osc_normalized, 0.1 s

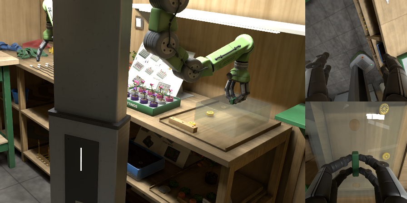R 399 -465 986, 0 0 -100, 45 89 0, 10, tips 19 -14 146, 18 11 146, -18 11 146, -18 -14 146. L 333 460 1059, 0 0 -100, 64 -77 0, 126, tips 18 74 147, 18 -74 147, -18 -74 147, -18 74 147. Base. Camera -1144 -560 1473, 90 29 -33, 33 -94 8

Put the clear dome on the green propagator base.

[-0.048, 0.068, 0.020, 0.000, 0.000, 0.000, 1.00, 0.000, 0.000, 0.000, 0.000, 0.000, 0.000, 0.000, 0.000, 0.000, 0.000, 0.000, 0.000, 0.000, 0.000, 0.000, 0.000, 0.000, 0.000, -1.00, 0.000, 0.000, 0.000, 0.000, 0.000, 0.000, 0.000, 0.000, 0.000, 0.000, 0.000, 0.000, 0.000, 0.000, 0.000]
